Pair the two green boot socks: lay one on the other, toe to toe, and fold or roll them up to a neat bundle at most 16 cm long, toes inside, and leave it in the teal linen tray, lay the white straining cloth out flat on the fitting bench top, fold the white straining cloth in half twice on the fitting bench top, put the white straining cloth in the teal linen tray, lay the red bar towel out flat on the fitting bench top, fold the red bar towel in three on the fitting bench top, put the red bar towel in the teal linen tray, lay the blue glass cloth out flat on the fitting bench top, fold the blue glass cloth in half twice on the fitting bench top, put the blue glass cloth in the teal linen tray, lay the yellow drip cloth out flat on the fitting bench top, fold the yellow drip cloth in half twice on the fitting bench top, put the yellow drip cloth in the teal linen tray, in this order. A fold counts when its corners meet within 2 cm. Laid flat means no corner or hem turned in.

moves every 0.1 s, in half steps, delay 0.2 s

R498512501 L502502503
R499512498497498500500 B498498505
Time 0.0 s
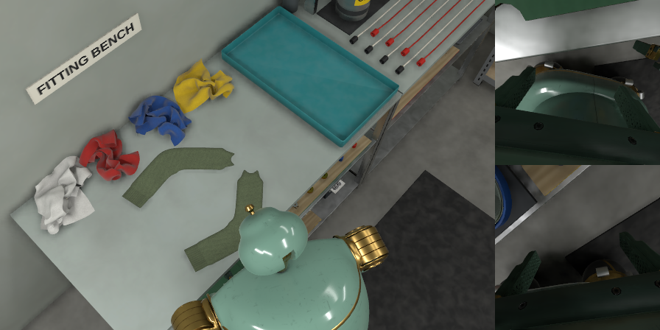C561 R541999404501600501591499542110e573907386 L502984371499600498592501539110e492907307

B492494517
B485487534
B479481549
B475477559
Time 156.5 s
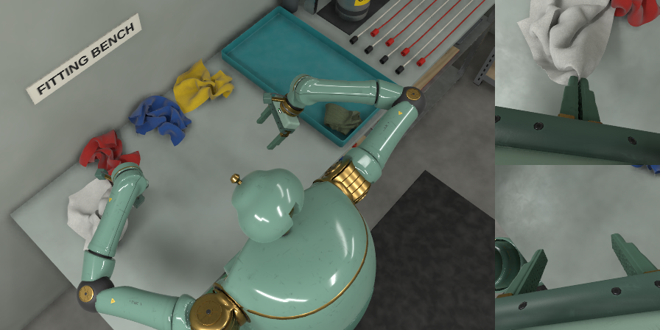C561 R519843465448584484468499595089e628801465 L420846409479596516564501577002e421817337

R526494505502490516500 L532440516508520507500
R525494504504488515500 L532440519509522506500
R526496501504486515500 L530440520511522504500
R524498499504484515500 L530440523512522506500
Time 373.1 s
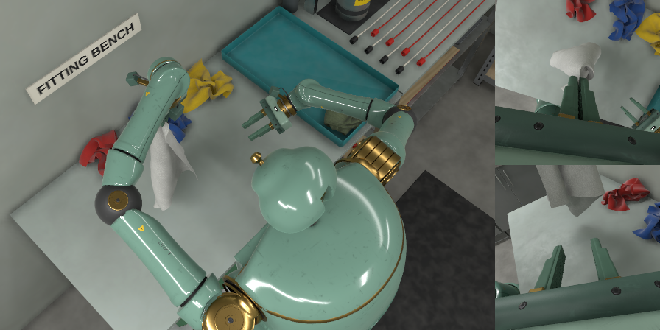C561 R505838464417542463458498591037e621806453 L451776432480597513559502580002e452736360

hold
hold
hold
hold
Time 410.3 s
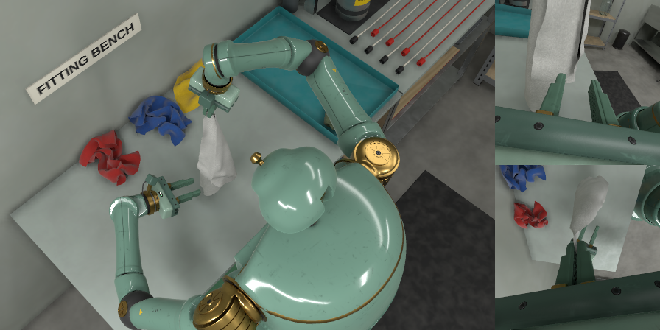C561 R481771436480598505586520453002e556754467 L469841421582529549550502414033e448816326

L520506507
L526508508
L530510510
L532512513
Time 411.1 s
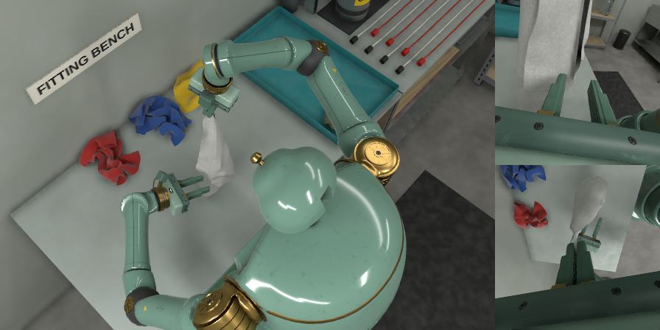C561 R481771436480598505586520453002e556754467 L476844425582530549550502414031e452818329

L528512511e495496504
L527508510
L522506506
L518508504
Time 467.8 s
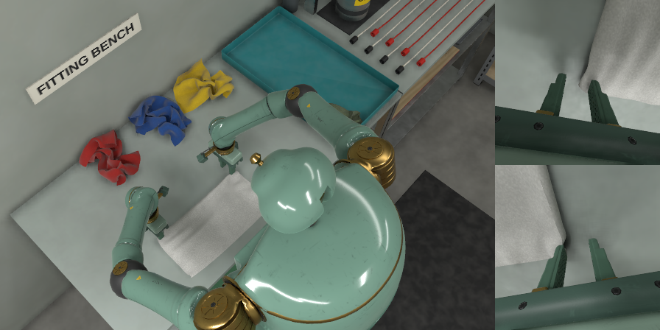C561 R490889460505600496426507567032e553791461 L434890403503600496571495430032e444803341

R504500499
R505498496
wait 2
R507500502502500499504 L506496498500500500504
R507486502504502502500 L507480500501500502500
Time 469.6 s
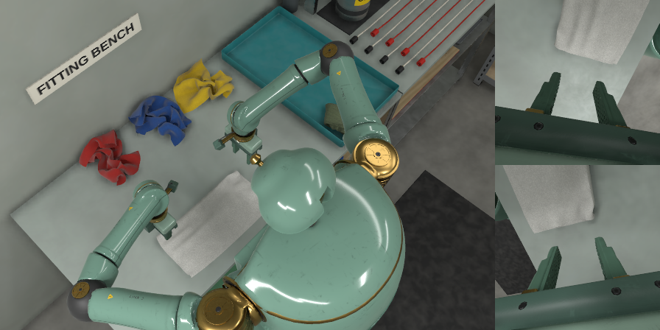C561 R504850450499600502427498568048e574761474 L445849388497600501571503430046e428780323

R516498501 L512496499499500498505
hold
L507500502499500498497
hold
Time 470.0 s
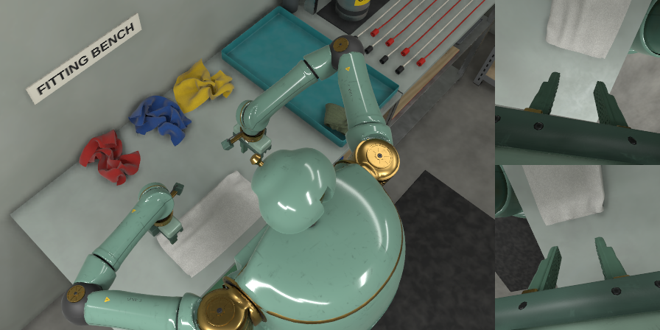C561 R510844446500600502427499568048e579758474 L449844384497600501571503430051e428777321

hold
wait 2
R506504505 L508502504
R508506507 L509502506
L509500506
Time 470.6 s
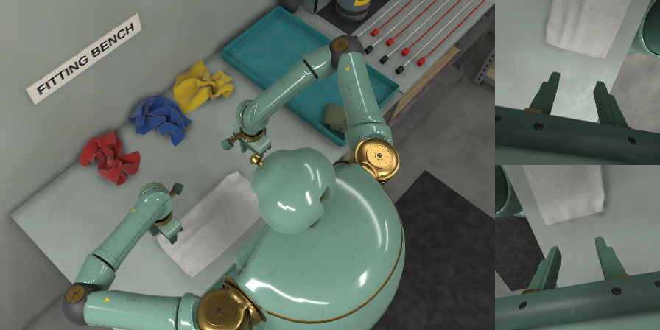C561 R510844446500600501427499568048e578758474 L449844384498600500571502430048e428777321

R508504507
hold
hold
R504520499e422496486
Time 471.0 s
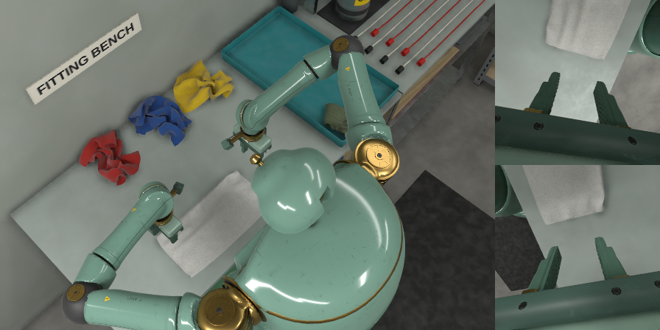C561 R510845447500600501427499568048e579758474 L449844384498600500571502430048e428777321

R505540494
R504560489
R505574486
R505586486
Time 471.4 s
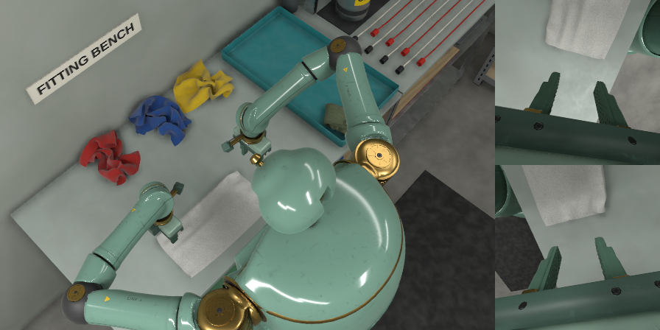C561 R510848446500600501427500568048e577759474 L449844384498600501571502430048e428777321

R506594488
R506600488
R506600491
R505594494
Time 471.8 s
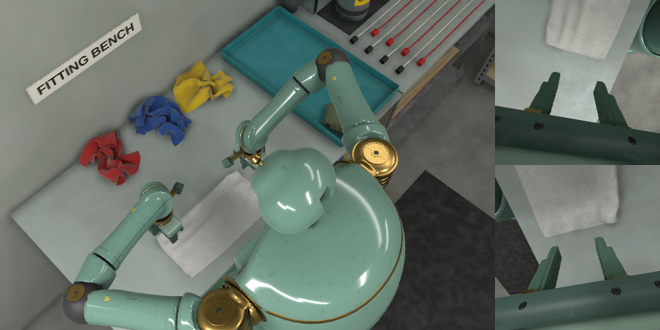C561 R510865442501600501427500568048e571770473 L449844384498600500571502430048e428777321

R505584496500500503500
R503566498
R503548500
R503528500
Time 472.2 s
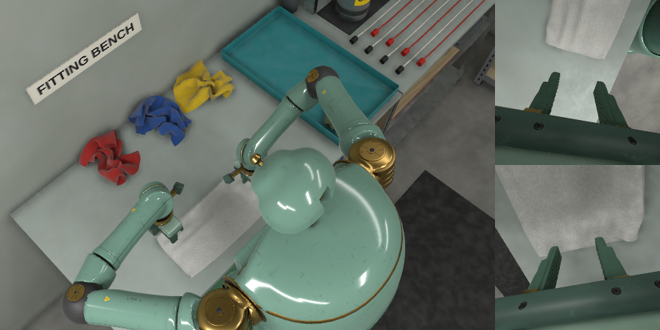C561 R510885440501600501427500568048e566784469 L449844384498600501571502430048e428777321

hold
hold
R505502504
hold
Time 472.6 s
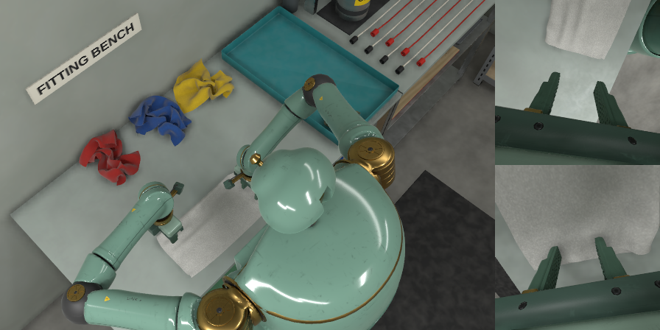C561 R510891439500600501427500568048e565789468 L449844384498600500571502430048e428777321

R505504504
R504506502
R504506502
R504506502
R505506504
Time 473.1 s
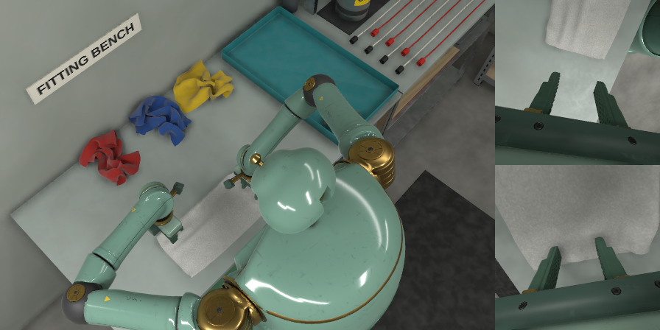C561 R510892440500600501427500568048e565789468 L449844384498600500571502430048e428777321

R507506502
R507506500
R509508498
R510508497
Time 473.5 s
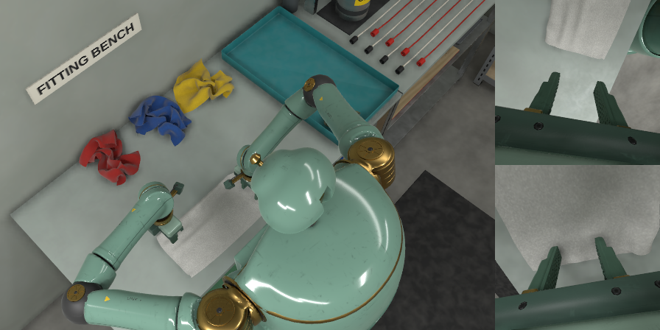C561 R510892440500600501427499568048e565789467 L449844384498600500571502430048e428777321

R510506497
R510506497
R510506497
R510506497
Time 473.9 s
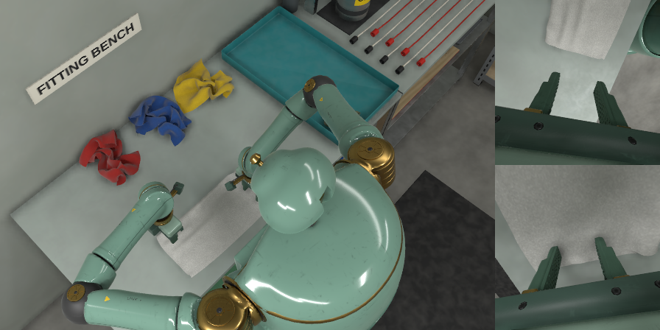C561 R511893439500600501427499568048e565790467 L449844384498600500571502430048e428777321

R510506497
hold
hold
hold
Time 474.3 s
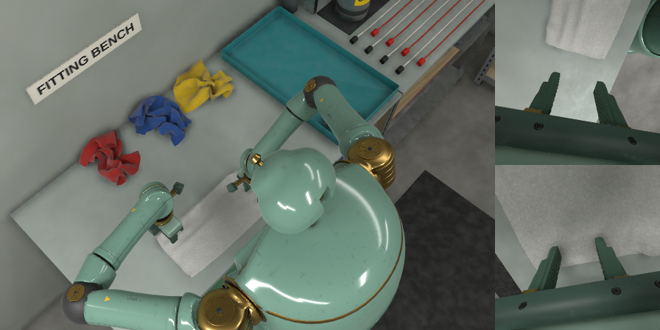C561 R512893438500600501427499568048e565790467 L449844384498600500571502430048e428777321

hold
R504506502
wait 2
R504508502
hold
R506506501
R507506500
R509506498
R510506497
R509508498
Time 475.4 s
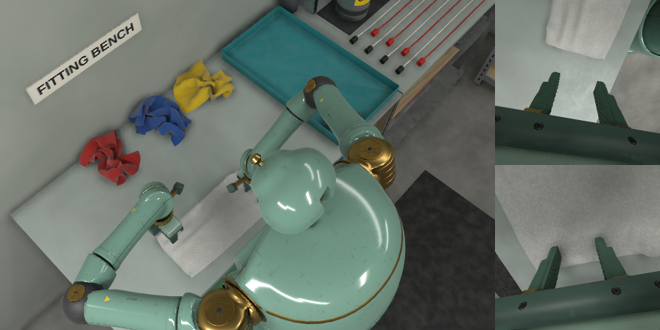C561 R512893437500600501427499568048e565790467 L449844384498600500571502430048e428777321

R509508498
R510508497
R510506497
R512508499
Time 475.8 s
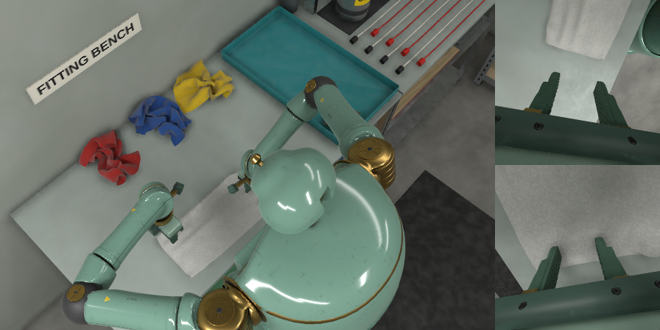C561 R513893437500600501427499568048e566790467 L449844384498600501571502430048e428777321

R512508499
hold
hold
hold
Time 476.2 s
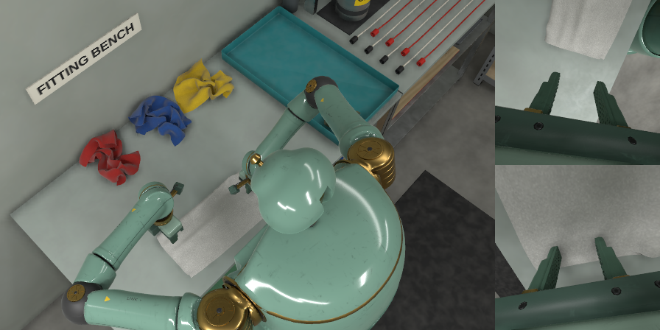C561 R514893436500600501427499568048e566790467 L449844384498600501571502430048e428777321

R507502500500498500497
R507496500500498500494
R507494500
R509492498502500499497
R514496495
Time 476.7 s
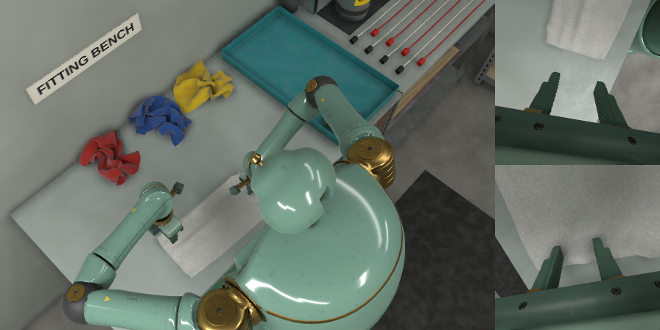C561 R514893435500600501427500568042e567790468 L449844384498600500571502430048e428777321

R520500490500500500495
R525502484
R527502482500500500496
R525502484
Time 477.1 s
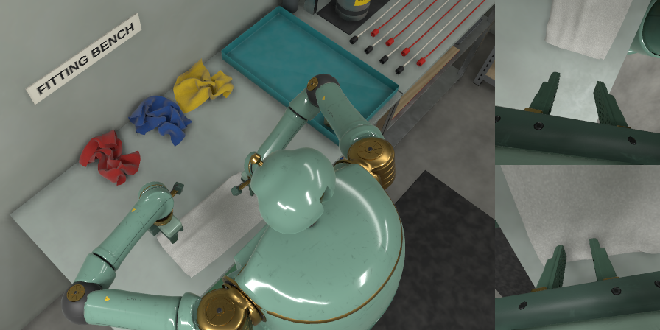C561 R516891434500600501426500568034e567789468 L449844384498600501571502430048e428777321

R524504485e465510486
R520510487
R516516491e464520482
R512516493
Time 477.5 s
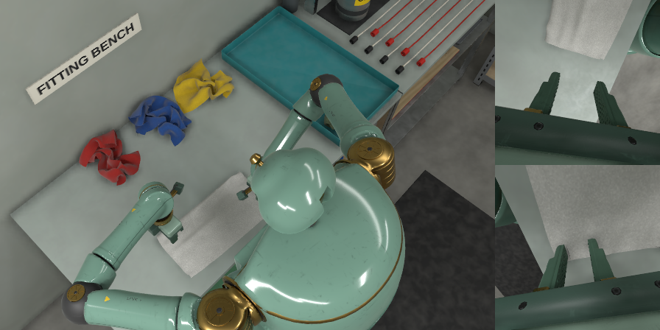C561 R520891429500600501427500568030e570790468 L449844384498600500571502430048e428777321

R510514497
R508510501
hold
hold
